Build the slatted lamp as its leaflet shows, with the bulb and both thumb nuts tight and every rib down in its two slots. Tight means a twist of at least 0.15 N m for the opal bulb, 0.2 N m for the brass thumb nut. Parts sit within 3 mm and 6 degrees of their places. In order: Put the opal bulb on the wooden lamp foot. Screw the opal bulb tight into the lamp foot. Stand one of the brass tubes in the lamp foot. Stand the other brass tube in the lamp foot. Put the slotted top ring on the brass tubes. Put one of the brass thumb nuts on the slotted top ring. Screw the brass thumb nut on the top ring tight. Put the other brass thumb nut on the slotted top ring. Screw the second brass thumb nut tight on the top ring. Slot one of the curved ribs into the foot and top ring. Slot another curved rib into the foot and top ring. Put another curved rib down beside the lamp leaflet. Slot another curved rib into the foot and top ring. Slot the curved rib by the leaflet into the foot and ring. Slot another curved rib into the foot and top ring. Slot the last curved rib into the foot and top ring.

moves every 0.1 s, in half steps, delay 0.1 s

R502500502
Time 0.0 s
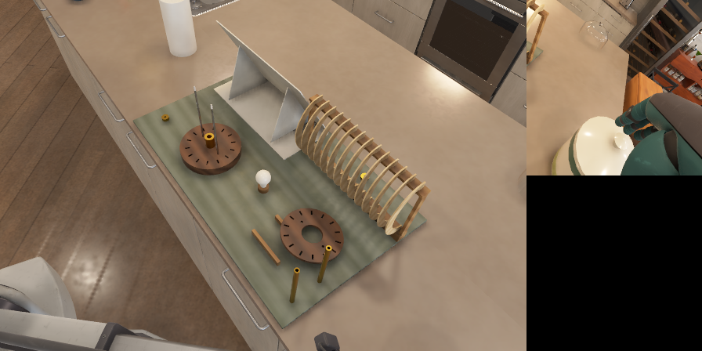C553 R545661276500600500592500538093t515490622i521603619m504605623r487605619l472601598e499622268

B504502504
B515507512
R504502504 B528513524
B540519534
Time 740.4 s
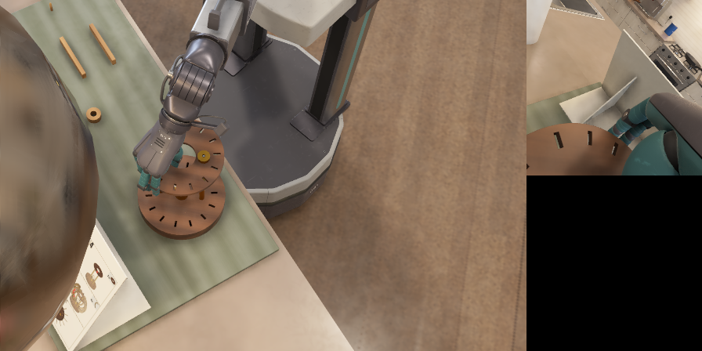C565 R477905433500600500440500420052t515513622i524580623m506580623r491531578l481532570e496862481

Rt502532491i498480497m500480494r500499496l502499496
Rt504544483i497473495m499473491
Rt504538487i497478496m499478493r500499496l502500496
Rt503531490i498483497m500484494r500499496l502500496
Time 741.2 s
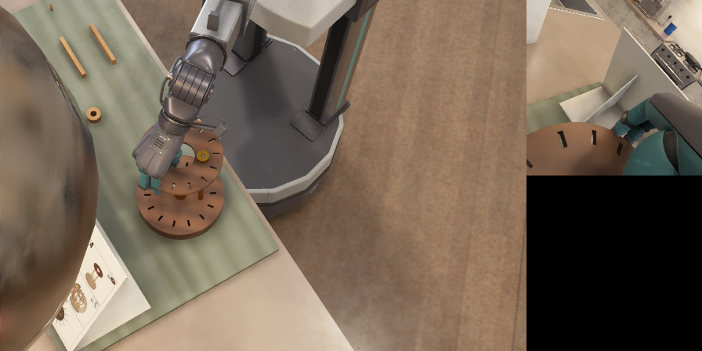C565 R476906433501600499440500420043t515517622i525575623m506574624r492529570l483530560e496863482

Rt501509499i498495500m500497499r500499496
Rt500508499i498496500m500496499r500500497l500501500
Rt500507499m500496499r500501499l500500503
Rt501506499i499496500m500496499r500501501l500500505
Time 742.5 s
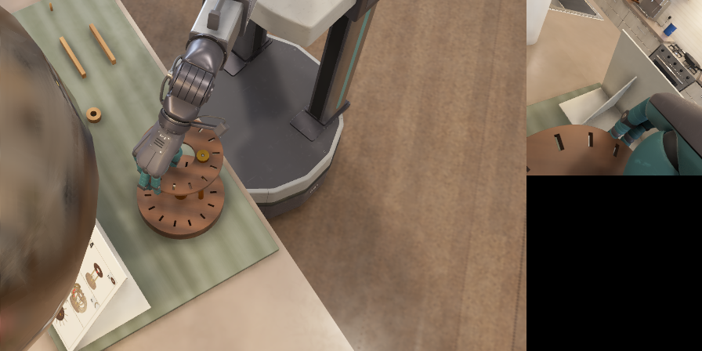C565 R476906433500600499440499420043t514516622i525574623m506574624r491530575l482532567e496863482

R500494504t503528492i497485497m499487495r500499496l502499496
R502488506502498502500t503522494i497488498m499490496r500499496l501500496
R502484508500498502500t502518496i498489499m500492497r500499496l501500496
R502482508498500504500t502515497i498491499m500494498r500499496l501500496
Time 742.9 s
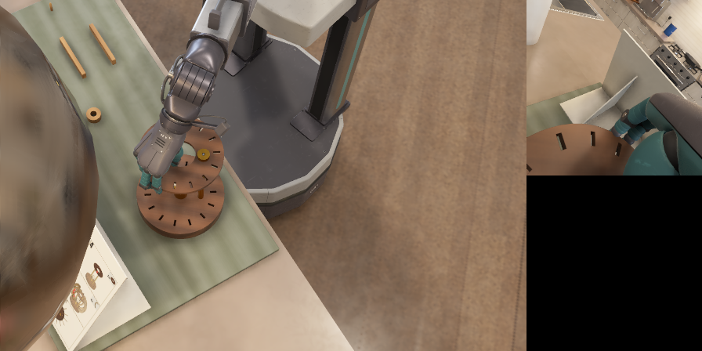C565 R477905434500600498440498420043t515516622i525574623m506573623r492529570l483531561e497863483

R500484508t501513498i498493500m500495499r500499496l501500496
R499488510500502502500t501512498m500495498r500499496
R495492510500506502500t501510498i498492499l500500499
R489496513502510502500t501509499i499492500m500492498r500501498l500500502
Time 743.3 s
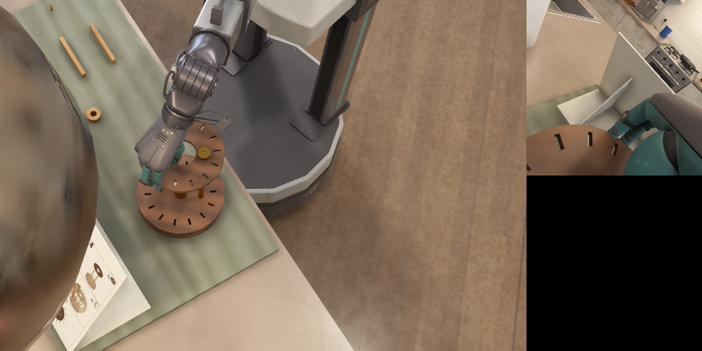C565 R477903435499600496438496421048t514516622i525578623m506579624r492528567l484531558e498862484

R485500515502514502500t502510499i498490499m500490498r500502500l500500504
R483502519502518500500t502516497i498486498m500485497
R481502523500522500500t504529491i496477496m500477494
R480502527500522500500t506543482i495469494m499469490r499500499
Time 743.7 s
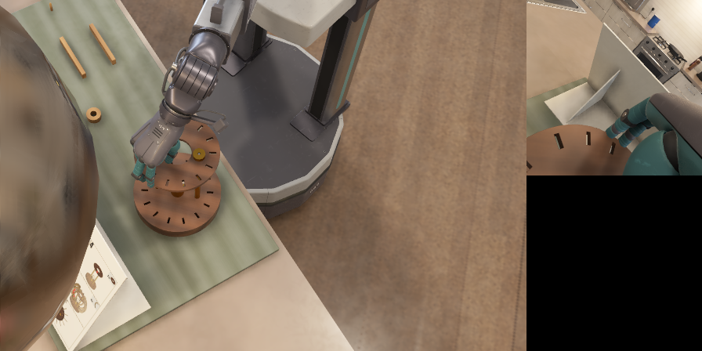C565 R473903438498600497429497429046t513519621i526580623m506581624r492530568l483531561e498861485

R485504523500516500500t507546479i495466493m499466488r499500497l501500498
Rr500500496l501500497
Ri495465492
R498502500500500500500t504521489i497484494m500478491r500499497l501500498
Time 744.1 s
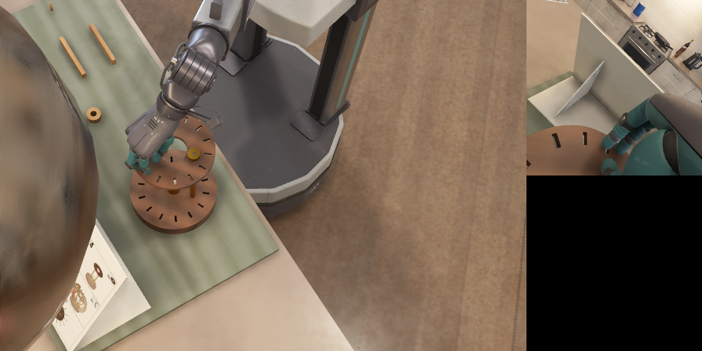C565 R472902441497600497425496434000t517556607i523555620m505552615r492530565l483531558e497861486

Rt501498504i498499499m501503502
Rt501494506m500507504
hold
Rt501495504
Rt499471514i502512504m501514508r499501511l500501510
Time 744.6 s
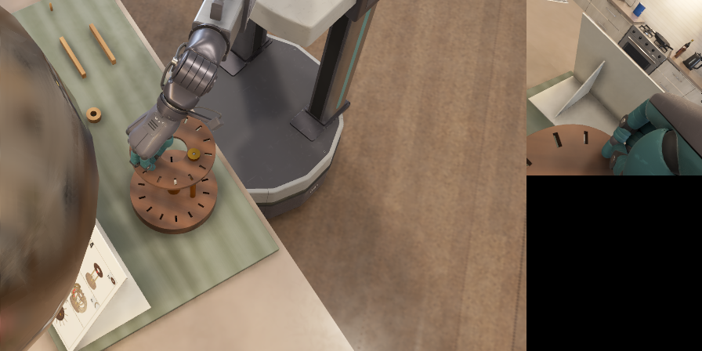C565 R471902440498600497425496434000t516558608i522556619m505551614r492529563l483531557e497860486

Rt499468514i502514504m501518508l499501510
Rt499467513i501516503m501520507
Rt499481504i500511501m501513503r500502506l500502507
Rt499488502i500506500m500507501r500502504
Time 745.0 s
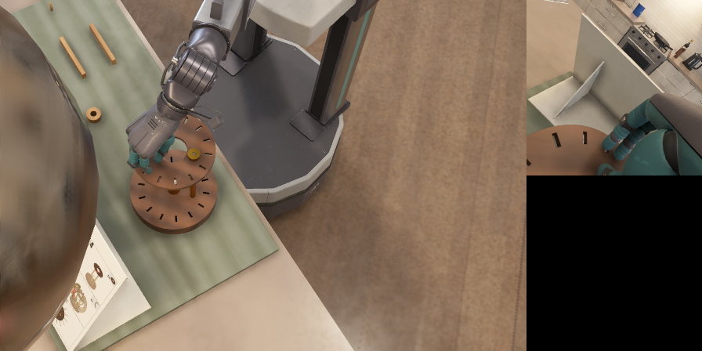C565 R472901440498600497425496434025t515529621i524570623m506569622r491530574l482531567e497860486

Rm500503500
Rt500497500
hold
R498494500
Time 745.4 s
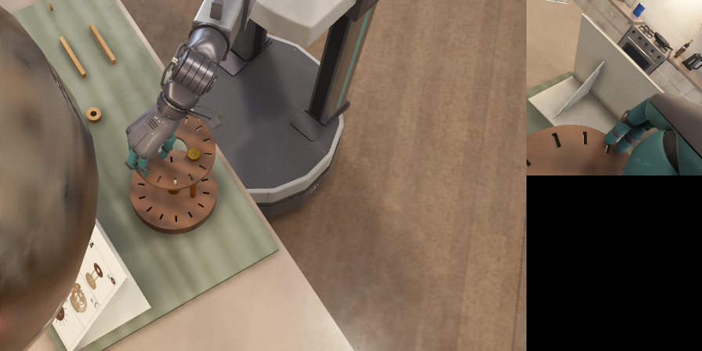C565 R471901440497600497425496434039t515520622i524574623m506574622r491532578l482533571e497860486

R498486502t500501500
R496480504502504498500
R494478508502508498500t500502500i500499500m500499500
R493478516504510496500i500500501m500499500
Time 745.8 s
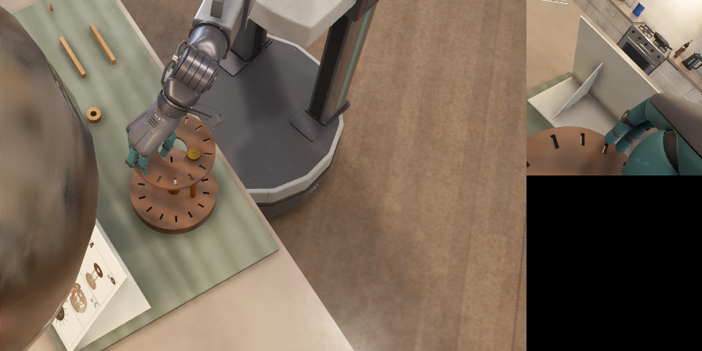C565 R471898441498600498423497436038t515521622i524574623m506574623r491532578l482533571e497857485

R493482522504510496500t501512498i499495500m500495499r500499498l500499498
R492484527504508498500t500501500i500498500m500499500r500499500l500499500
R492484529t500503500i500495499m500499500
R494486532t500497501i501500500m500500501r500500501l500500501
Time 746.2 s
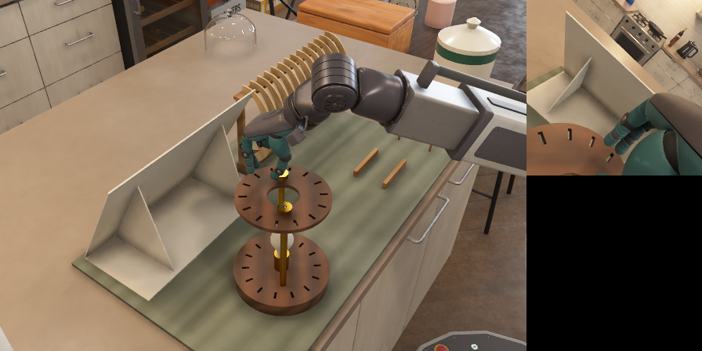C540 R499644433500600500415500553029t515527621i523571623m506571622r491531577l482532570e549603424

R528488518
R526490517i500501500m500499500
R520494515t500499500
R511502510
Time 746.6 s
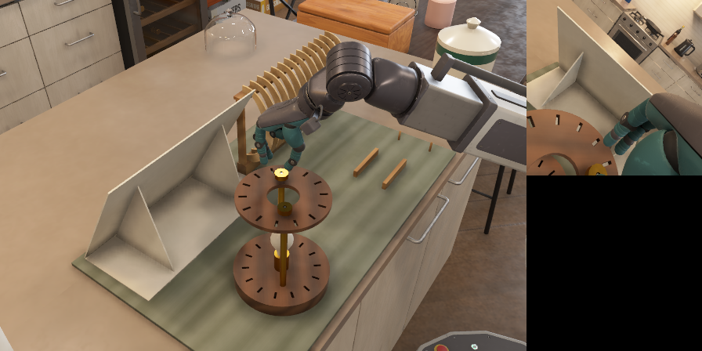C540 R505642436500600500415500553030t515525622i524571623m506571623r491531578l482532571e554602426

R503510505
R499516502
R497514501
R499508502
